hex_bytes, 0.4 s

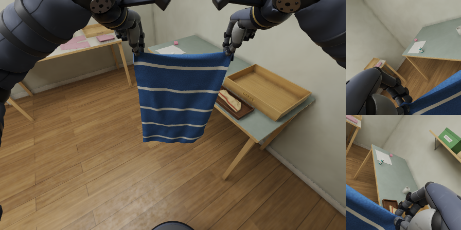R 163 198 417, 0 98 22, 0 -22 98, 0, tips 20 45 121, 23 59 125, 5 51 122, -10 43 56, -22 42 51. L -100 199 419, 0 98 22, 0 22 -98, 0, tips 12 -44 122, 24 -56 124, 6 -59 125, -10 -43 56, -22 -42 51. Base. Head 0 49. Camera 803, 0 75 66, 100 0 0

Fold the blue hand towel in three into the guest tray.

800800800800800800FFF800800800800800800800800800800800800800800800800800800800800800FF2800800800800800800800800800800800800800800800B797EE778800800
